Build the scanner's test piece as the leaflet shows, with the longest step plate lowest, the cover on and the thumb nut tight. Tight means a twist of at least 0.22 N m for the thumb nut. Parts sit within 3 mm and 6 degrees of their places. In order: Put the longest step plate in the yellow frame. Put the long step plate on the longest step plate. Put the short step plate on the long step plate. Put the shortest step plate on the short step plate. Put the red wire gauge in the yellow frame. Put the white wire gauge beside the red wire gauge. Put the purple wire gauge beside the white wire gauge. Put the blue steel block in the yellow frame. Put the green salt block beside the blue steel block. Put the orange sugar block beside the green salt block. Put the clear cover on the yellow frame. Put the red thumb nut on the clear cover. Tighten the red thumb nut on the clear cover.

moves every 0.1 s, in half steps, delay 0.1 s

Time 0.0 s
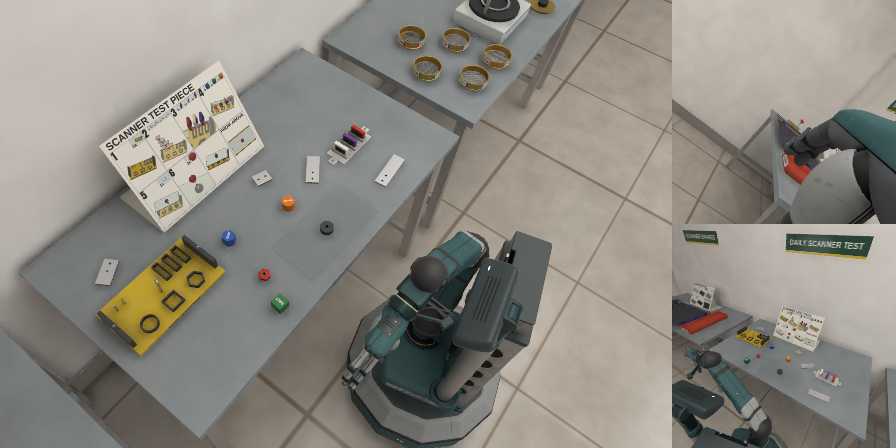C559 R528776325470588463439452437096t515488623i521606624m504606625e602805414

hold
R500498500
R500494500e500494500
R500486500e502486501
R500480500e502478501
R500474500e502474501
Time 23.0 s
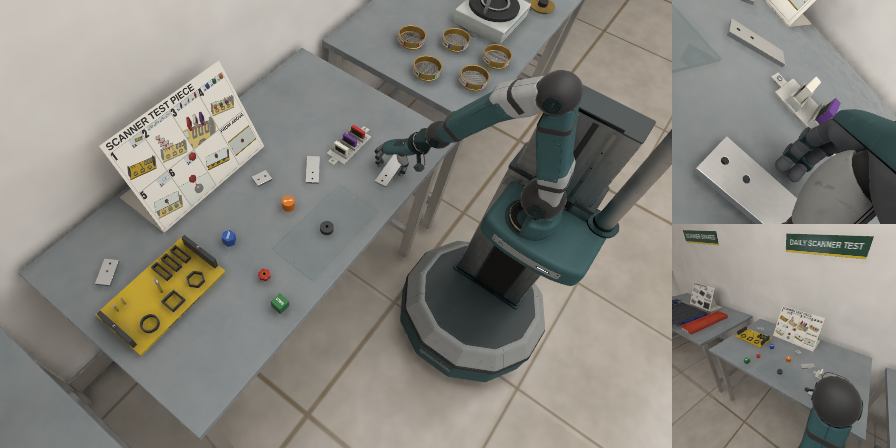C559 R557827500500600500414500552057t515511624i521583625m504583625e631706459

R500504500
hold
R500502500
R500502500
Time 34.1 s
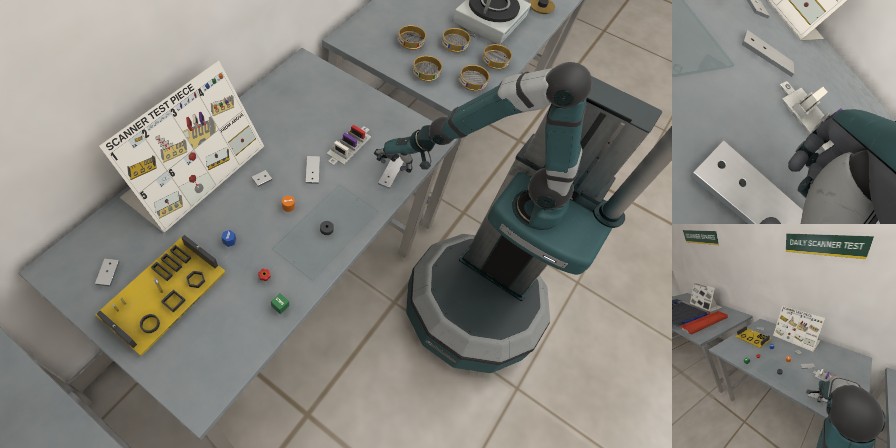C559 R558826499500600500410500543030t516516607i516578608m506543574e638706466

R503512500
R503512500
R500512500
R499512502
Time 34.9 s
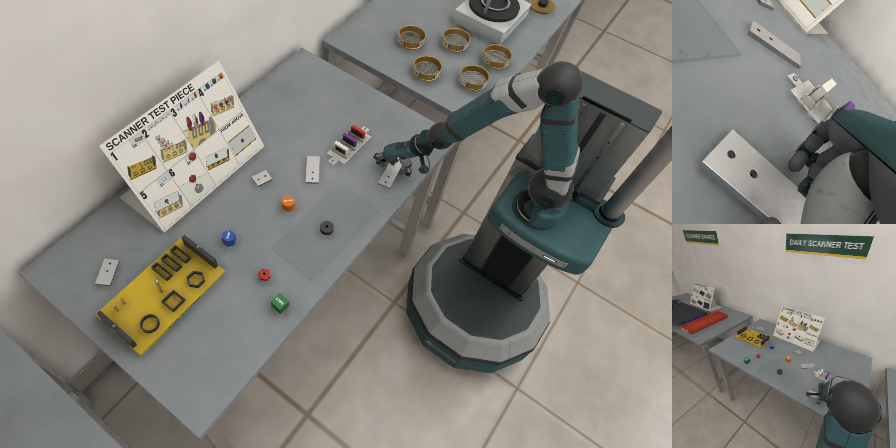C559 R558831499500600500410500543030t516516607i516578608m506543574e634708468

R498504499
R500502497
R501502498
R500502500
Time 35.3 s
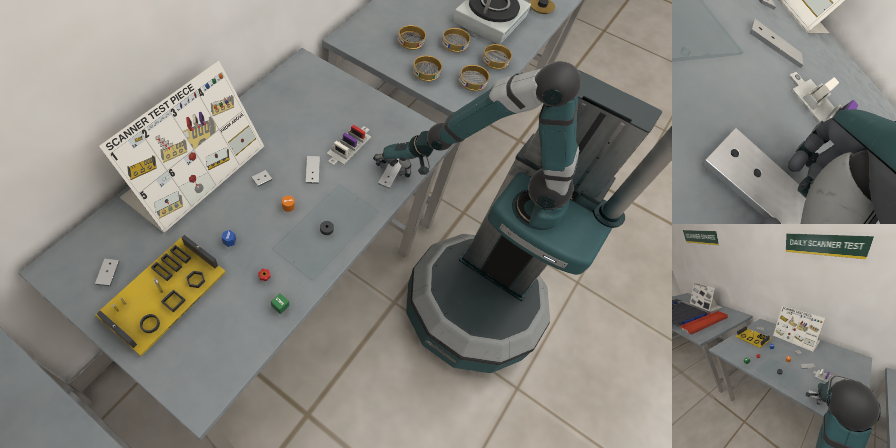C559 R558831499500600500410500543030t516516607i516578608m506543574e633708468

R500504500
hold
R500502500
R500502500
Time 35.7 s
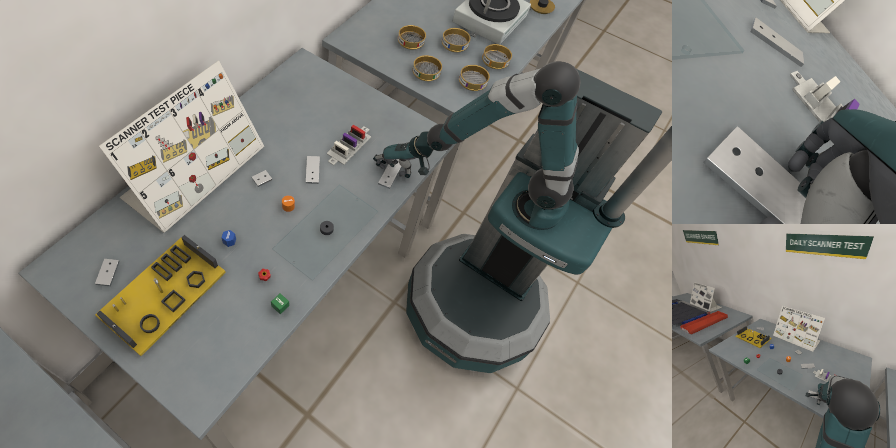C559 R558832499500600500410500543030t516516607i516578608m506543574e632708468

R500502500
R500502500
R502504501
hold
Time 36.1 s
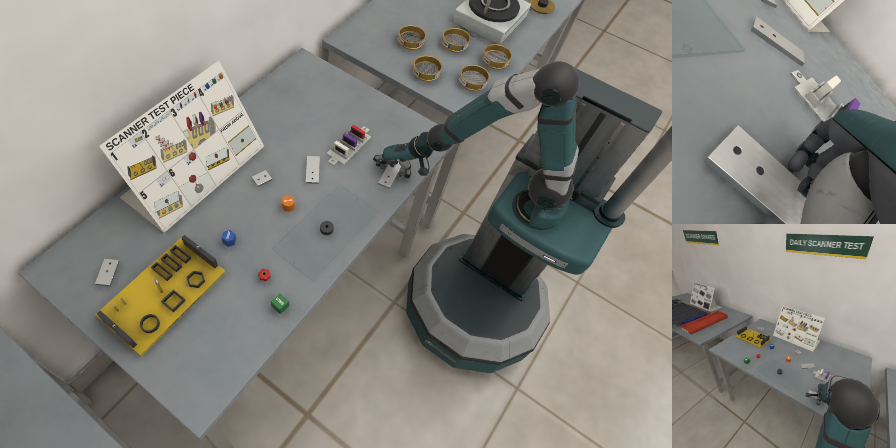C559 R558832499500600500410500543030t516516607i516578608m506543574e632708468

R500502500
R500500500
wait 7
R501502498
hold
R500504500
hold
hold
R500502500
hold
hold
Rt500504499i500495500
Rt501504499
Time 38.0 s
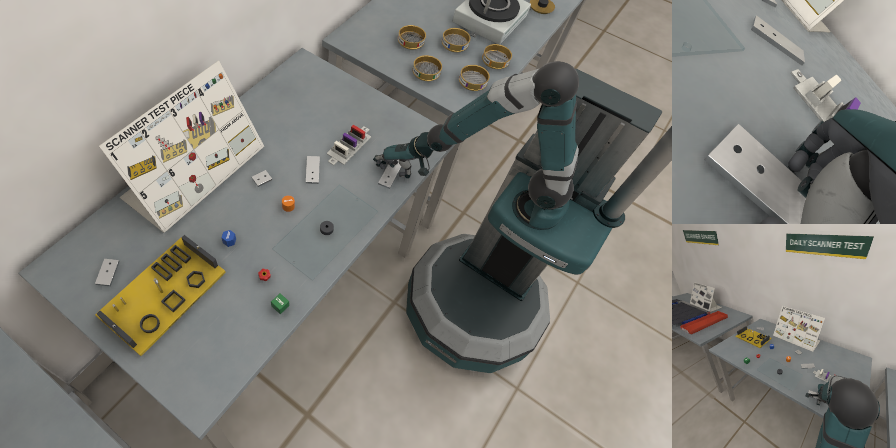C559 R558833499500600500410500543030t516516607i516578607m506543574e632708468

Rt501505499
Rt501504500i501495500
Ri500495500
R500502500t500498500i500500501
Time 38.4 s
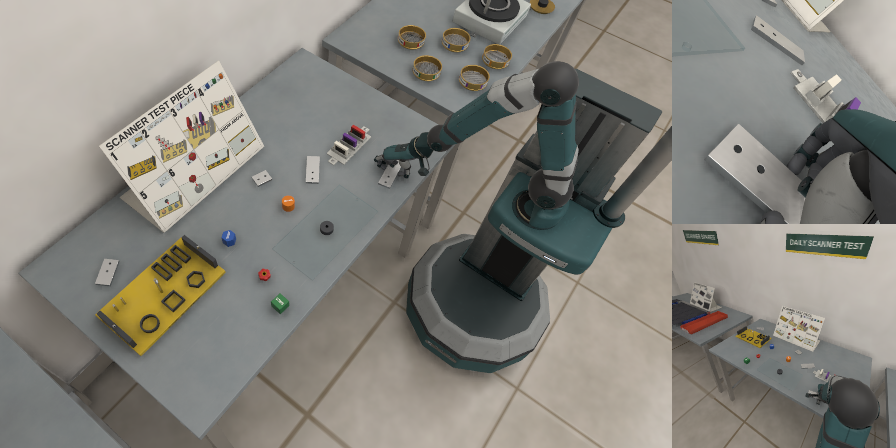C559 R558833499500600500410500543023t517520606i517573607m506543574e632708469

Rt499500500i500499500m500500499
Rt500502499i501498499m500500497
Ri500498499
Rt500503499i500497499m500500497
Rt500504500i500496500m500500497
R500500500m500500497
R500498500m500500497
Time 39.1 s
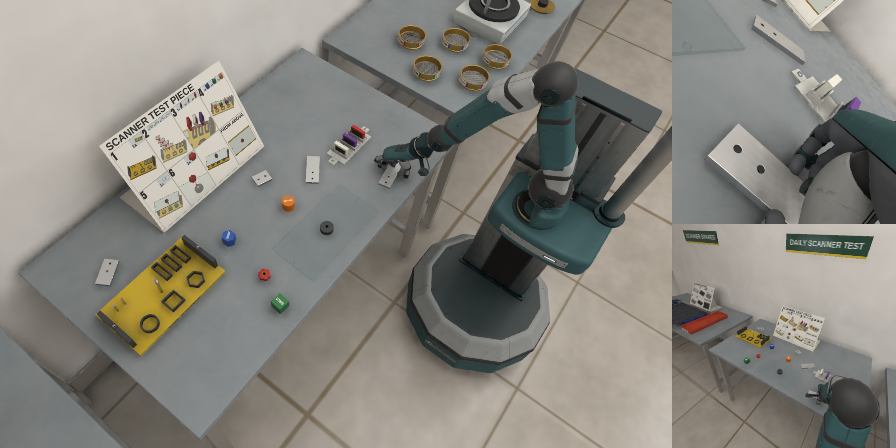C559 R558833499500600500410500543022t516521606i517572607m506543570e632708469

R500494500
R500490500t501503499m500500497
R500484500
R500482500
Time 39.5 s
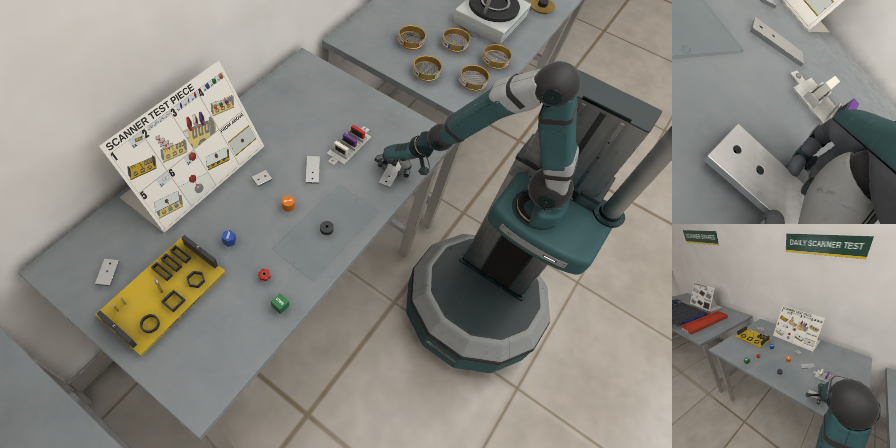C559 R558832499500600500410501543022t517521607i517572608m506543567e633708468

R500484500m500501498
hold
hold
hold
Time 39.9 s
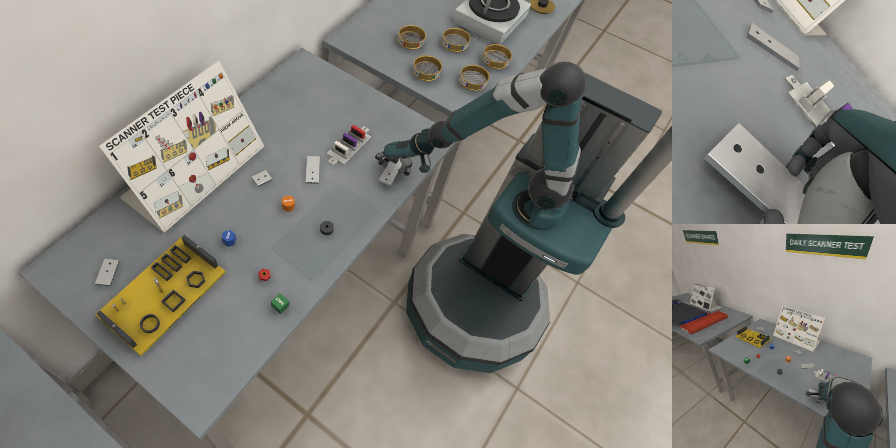C559 R558829499500600500410500543022t517521607i517572608m506544564e635707467

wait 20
R500494500
R499488502
R499478502
R499470502
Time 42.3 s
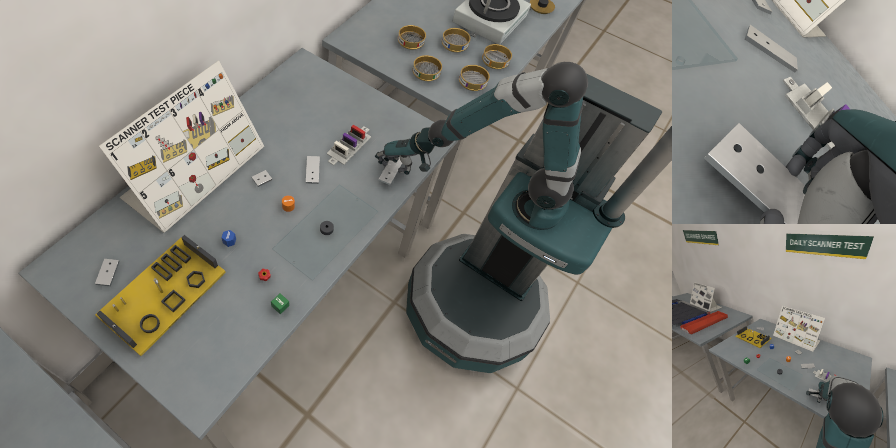C559 R558828499500600500410500543022t517521607i517572608m506544564e636707467

R499460502
R497454503
R495450506
R487448513500502500500
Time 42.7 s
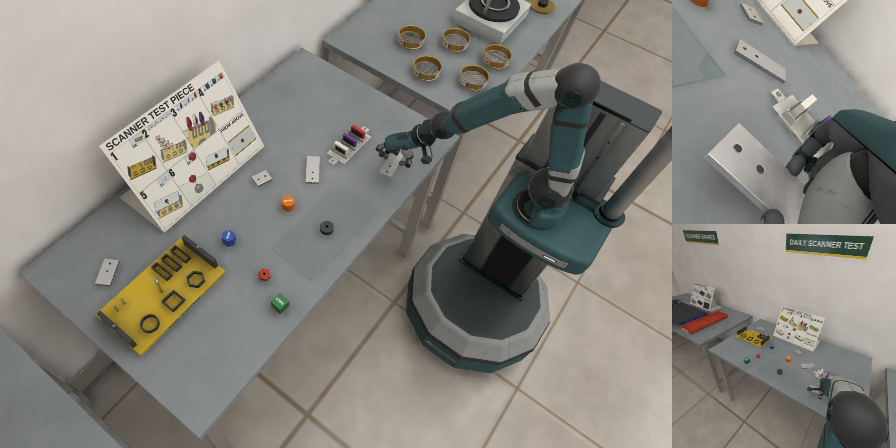C559 R558819500500600500410500543022t517521607i517572608m506544564e641705464

R474458523
R462474534500504500500
R453488544500506500500
R449492549500506500500
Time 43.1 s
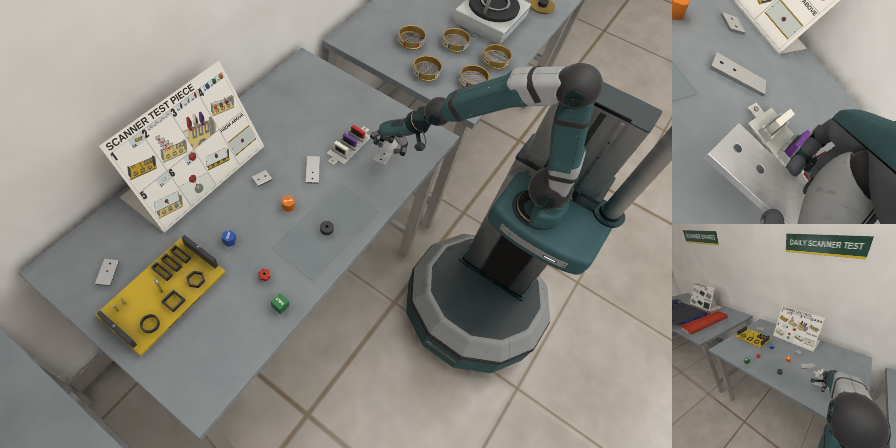C559 R551811505500600500411500545022t517521607i517572608m506544564e642705464

R450496552500506500500t499503499
R450498555500506500500
R453496554502506501500
R456494554502506501500
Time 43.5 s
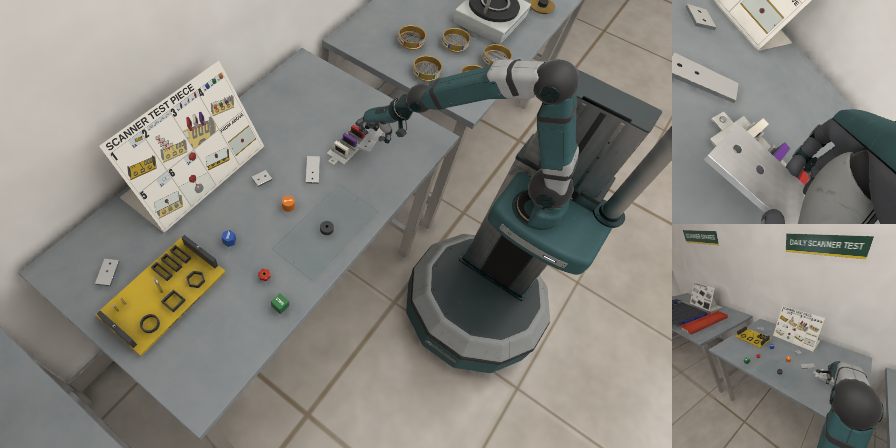C559 R540811517501600499413501549022t516521607i517572608m506544564e632708470

R457494558502506501500
R457496563502506501500
R458496561502506501500
R459494560502506501500
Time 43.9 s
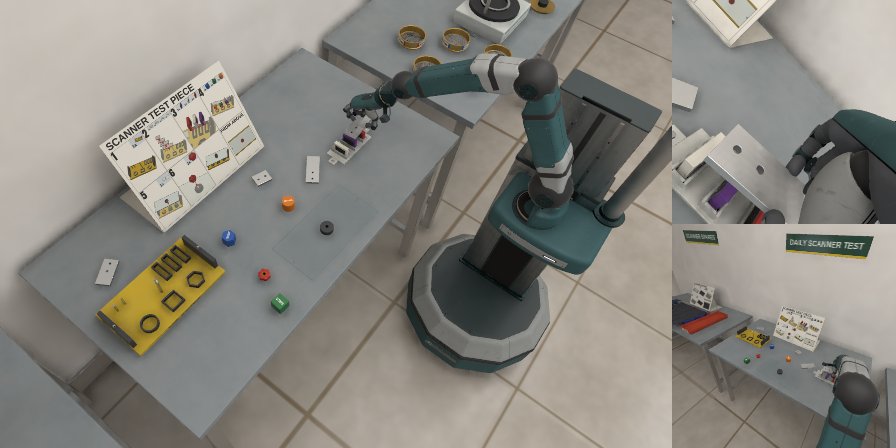C559 R531810529501600499415501552022t516521607i517572608m506544564e624713477

R460494565502506501500
R460494568500506500500
R462496565500506500500
R466498560502504501500t500504499i501495499
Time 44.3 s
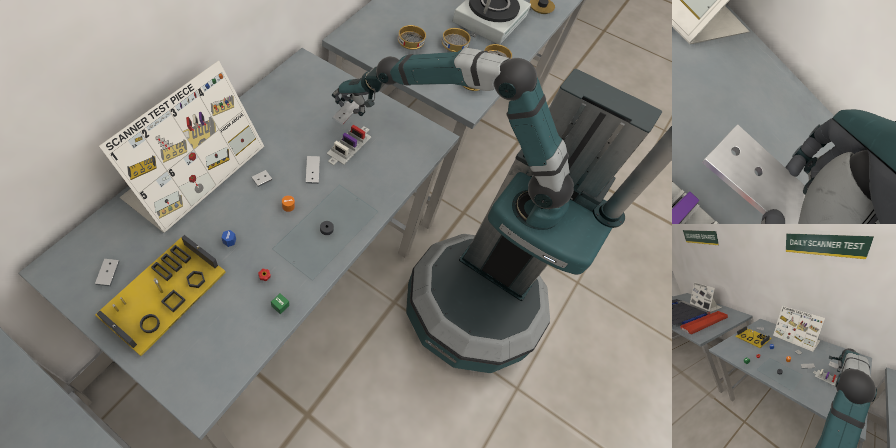C559 R522809543501600499417501556022t516521607i517572608m506544564e616720484

R470496556502504501500
R475496549502504501500
R480498540502504501500
R485498531
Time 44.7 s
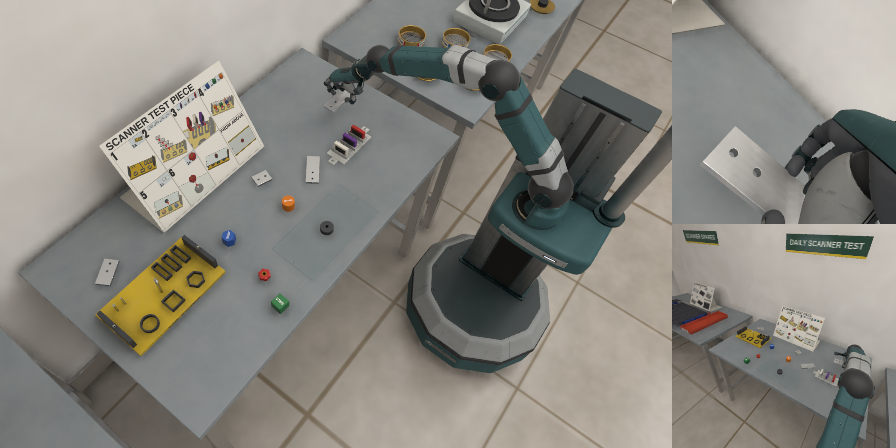C559 R516808554501600499419501558022t516521607i517571608m506544564e610728491

R489498522502502501500
R494498513
R496496507
R500498503
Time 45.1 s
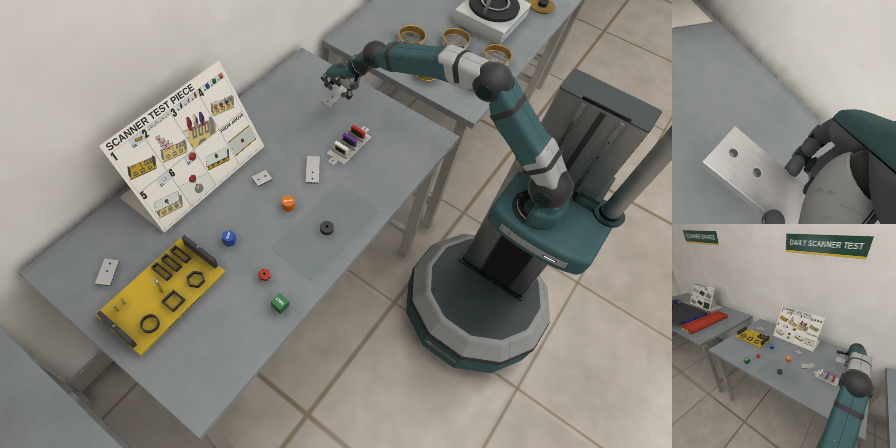C559 R513808558500600500420500559022t516521607i517571608m506544564e607732494

hold
hold
hold
B503500500
B508500500
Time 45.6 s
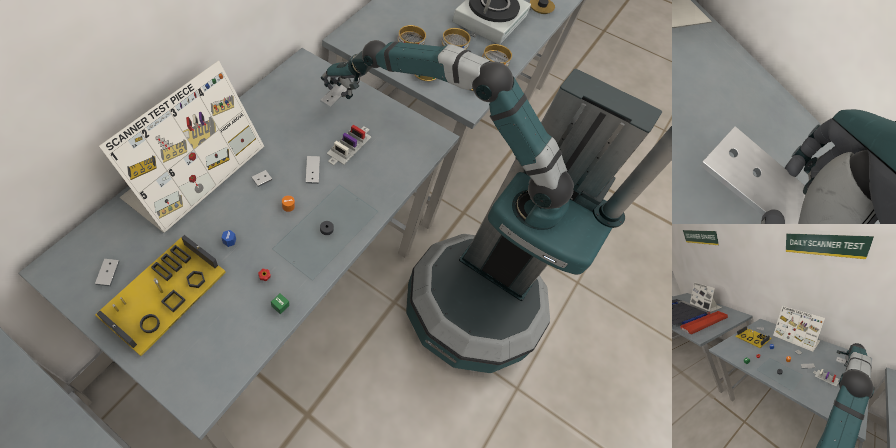C559 R513808559500600500420500559022t516521607i517571608m506544564e607732494

B513500500
B519500500
B524500500
B530500500
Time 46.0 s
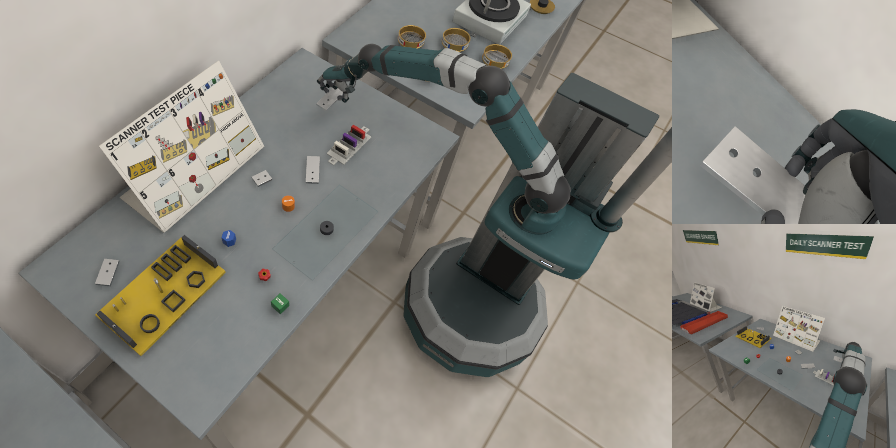C559 R510808554500600500420500559022t516521607i517571608m506544564e604732490

B534500500
B539500500
B544500500
B549500500
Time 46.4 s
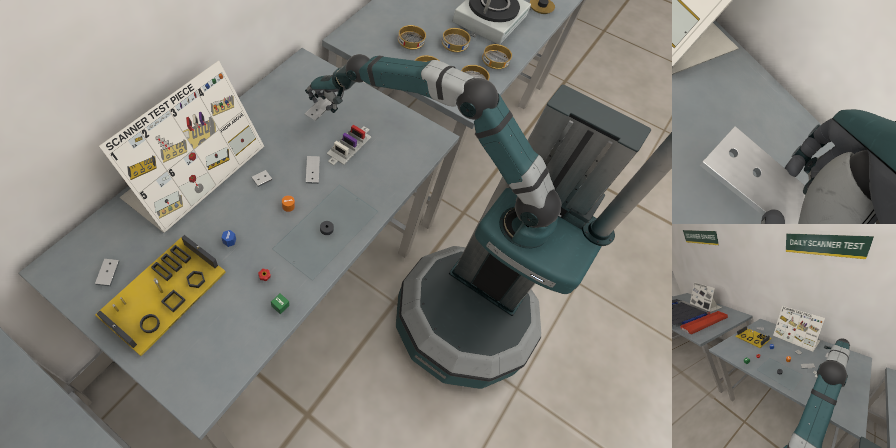C559 R500808541500600500420500559022t516521607i517571608m506544564e595732478

B553500500
B557500500
B560500501
B564500501
